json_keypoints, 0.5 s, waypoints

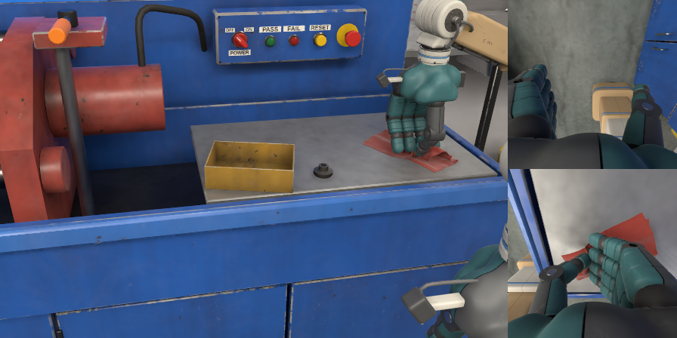R 419 -376 39, 0 -1 -100, 0 -100 1, 0, tips 0 -16 180, 43 4 183, 14 4 183, -14 4 183, -43 4 183. L 660 241 47, 0 0 -100, 0 -100 0, 156, tips 0 97 180, 43 -93 183, 14 -93 183, -14 -93 183, -43 -93 183. Camera 968 536 495, -18 -87 -46, -98 20 1
{"right": {"points": [419.2, -375.1, 159.1, 419.3, -366.2, 39.0, 419.3, -386.2, 39.2], "thumb": [0.0, -15.5, 179.7], "index": [42.7, 4.1, 183.2], "middle": [14.2, 4.2, 183.2], "ring": [-14.2, 4.2, 183.2], "little": [-42.7, 4.1, 183.2]}, "left": {"points": [660.2, 240.9, 167.1, 659.9, 153.1, 46.8, 659.9, 329.5, 47.4], "thumb": [0.0, 96.6, 180.2], "index": [42.7, -93.4, 183.4], "middle": [14.2, -93.4, 183.4], "ring": [-14.2, -93.4, 183.4], "little": [-42.7, -93.4, 183.4]}}

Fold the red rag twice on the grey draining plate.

{"right": {"points": [416.0, -375.6, 169.1, 417.2, -366.1, 49.0, 417.3, -386.1, 49.1], "thumb": [0.0, 3.0, 171.0], "index": [42.7, -3.8, 179.4], "middle": [14.2, -3.8, 179.5], "ring": [-14.2, -3.7, 179.5], "little": [-42.7, -3.8, 179.4]}, "left": {"points": [660.3, 241.3, 167.0, 660.2, 153.3, 46.9, 660.2, 329.7, 47.2]}}
